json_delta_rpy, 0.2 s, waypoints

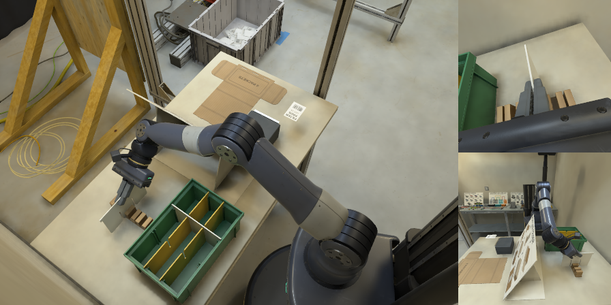R 692 -54 112, 32 72 -61, 91 -40 0, 2. Base. Camera 279 384 1143, 10 -54 -84, -98 -18 -1

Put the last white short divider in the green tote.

{"arm": {"position": {"x": -0.2, "y": 0.5, "z": 24.1}, "rotation": {"roll": 0.0, "pitch": 0.1, "yaw": 0.0}, "grip": 0.00}, "base": {"forward": 0.1, "left": 0.0, "turn_left": 0.0}}
